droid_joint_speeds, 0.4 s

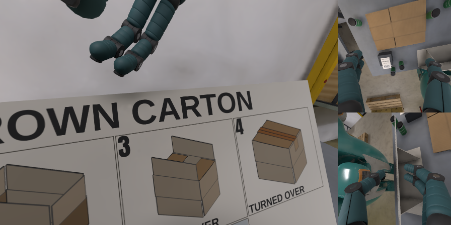R joints 91 45 -65 103 135 -74 68, 300 43 1087, -54 49 -69, 84 23 -49, 39, tips 0 -29 145, 12 28 146, -12 28 146. L joints -9 137 17 79 -45 93 -89, 384 473 1210, 1 0 -100, 0 -100 0, 126, tips 0 75 145, 12 -74 147, -12 -74 147. Torso joints 484. Base. Head 0 26. Camera 200 0 1071, 90 0 -44, 0 -100 0

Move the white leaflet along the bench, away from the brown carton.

[-0.14, 0.01, -0.06, 0.14, -0.13, 0.11, -0.03, 0.77, 0.000, 0.021, -0.004, 0.000, -0.016, -0.003, 0.000, -0.016, -0.003, 0.00, 0.00, 0.00, 0.00, 0.00, 0.00, 0.00, 0.00, 0.000, 0.000, 0.000, 0.000, 0.000, 0.000, 0.000, 0.000, 0.000, 0.000, 0.000, 0.000, 0.000, 0.00, 0.00]
